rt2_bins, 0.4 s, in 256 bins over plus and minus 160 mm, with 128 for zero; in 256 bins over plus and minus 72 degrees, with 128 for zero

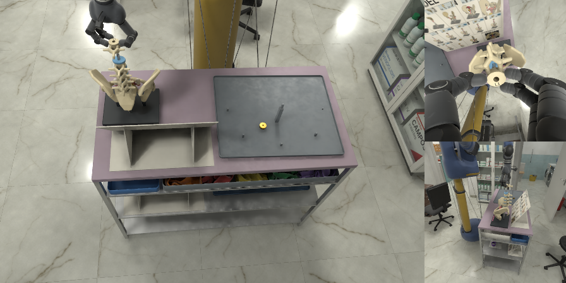R 172 -824 1282, 0 0 -100, -82 -58 0, 27, tips 0 -26 159, 15 26 160, -15 20 160. Base. Camera 1013 -1221 2159, -34 38 -86, 67 74 6

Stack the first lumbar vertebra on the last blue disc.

0 130 128 116 129 129 127 235 128 128 128 128 128 128 128 128 128 128 128 128
